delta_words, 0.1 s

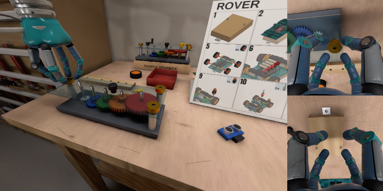R 649 59 -40, 0 100 0, -43 0 90, 37, tips 0 -25 123, 26 0 123, 0 25 123, -25 0 123. L -211 108 262, 1 100 0, -93 1 -36, 33, tips 0 23 123, 23 0 123, 0 -23 123, -23 0 123. Base. Head 26 33. Camera 198, 0 55 84, 100 0 0

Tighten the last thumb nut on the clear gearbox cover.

R right 0 close 1t500500500i500500500m500500500r500500500 L up 3 away 1 ccw 6 open 1t500501500i500500500m500500500r499500500 B500500500
